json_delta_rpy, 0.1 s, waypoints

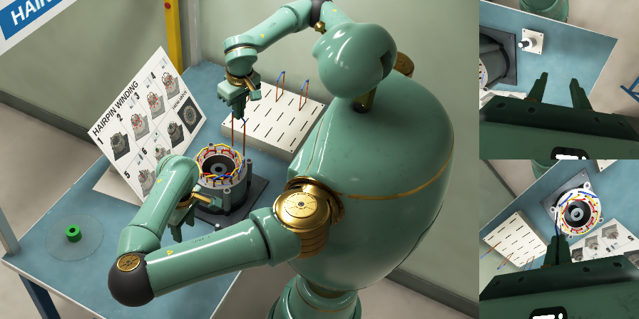R 374 -142 299, 0 -1 -100, 34 94 -1, 2. L 329 207 221, -1 0 -100, 0 100 0, 44. Base. Camera -148 823 1334, 31 -59 -74, -87 -49 2

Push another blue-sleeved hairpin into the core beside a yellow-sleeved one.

{"right": {"position": {"x": -0.4, "y": -0.5, "z": -14.4}, "rotation": {"roll": 0.1, "pitch": -0.1, "yaw": -0.1}, "grip": 0.00}, "left": {"position": {"x": 0.1, "y": 0.0, "z": 0.9}, "rotation": {"roll": 0.1, "pitch": -0.4, "yaw": 0.0}}, "base": {"forward": 0.0, "left": 0.1, "turn_left": 0.0}}
